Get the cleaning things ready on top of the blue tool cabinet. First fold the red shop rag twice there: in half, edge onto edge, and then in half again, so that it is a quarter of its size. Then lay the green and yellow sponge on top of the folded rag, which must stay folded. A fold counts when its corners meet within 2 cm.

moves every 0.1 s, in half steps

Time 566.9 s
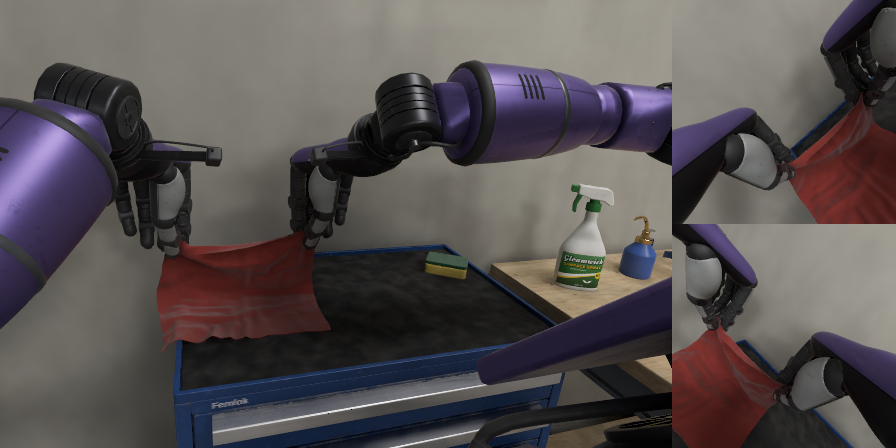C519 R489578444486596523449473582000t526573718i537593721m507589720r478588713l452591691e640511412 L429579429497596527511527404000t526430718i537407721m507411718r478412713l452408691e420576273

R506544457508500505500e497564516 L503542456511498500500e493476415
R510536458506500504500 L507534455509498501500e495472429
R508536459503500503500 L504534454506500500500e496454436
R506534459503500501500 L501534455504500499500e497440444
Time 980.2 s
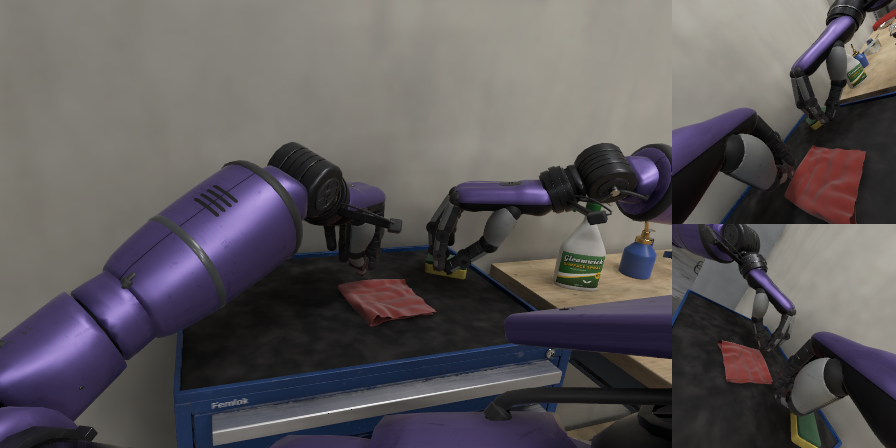C519 R562593459465593514414462534000t524573716i537592720m507591719r478592713l452596691e739554436 L518593453513593535466537414000t525428716i538408720m507409719r478408713l452405691e427577304

hold
Lt502498500
L499498498
R502498499
Lt501499500
R502498499
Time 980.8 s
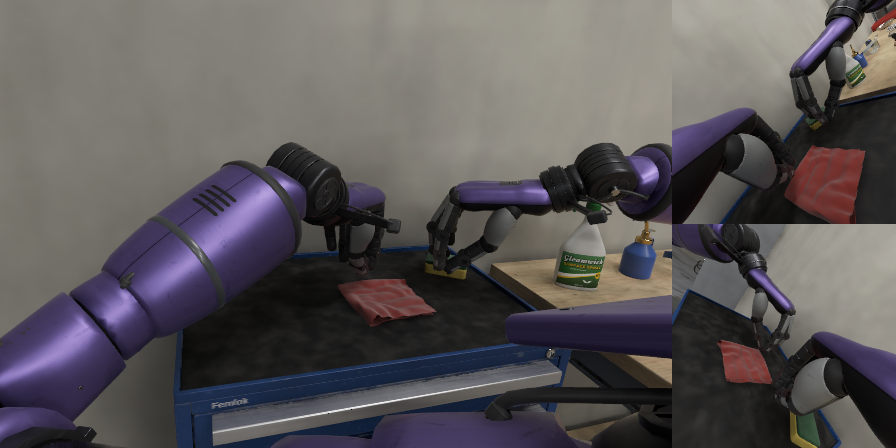C519 R562593459465593514414462534000t524573716i537592720m507591719r478592713l452596691e739554436 L518593452514593535466537414000t525427717i538408720m507409719r478408713l452405691e427577304

hold
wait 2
R487498500507498495500t502501500
R474498503516494490500
R459500504522492485500
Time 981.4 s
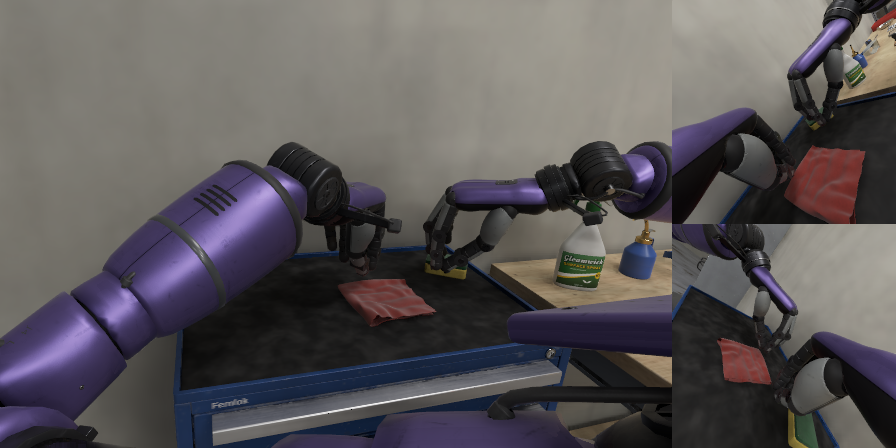C519 R561593460466593516413463531000t525573716i537592720m507591719r478592713l452596691e735552437 L518593452514593535466537414000t525427717i538408720m507409719r478408713l452405691e427577304

R454502502526490484500
R456504501528490483500
R460506500529490485500
R461510497529490485500
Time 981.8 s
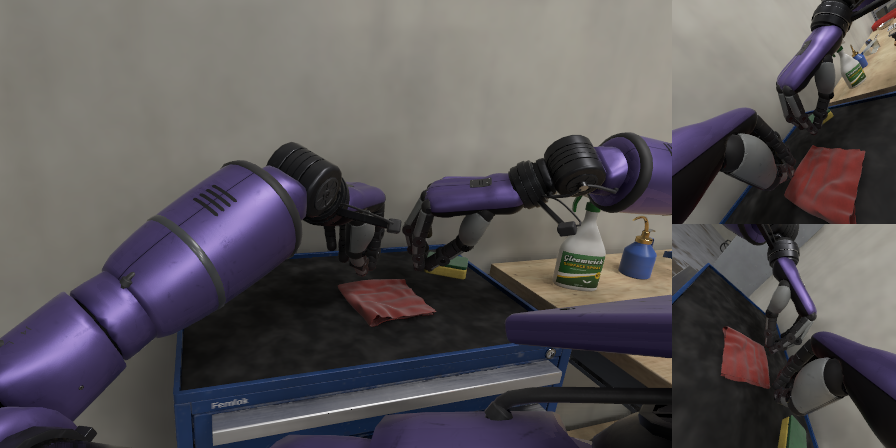C519 R551595463478592533406471517000t525573716i537592720m507591719r478592713l452596691e721545439 L517593452514593535466537414000t525427717i538408720m507409719r478408713l452405691e427577304

R466512493527488486500
R474514493524490489500
R483516494519492493500
R489514493514492497500e483504500
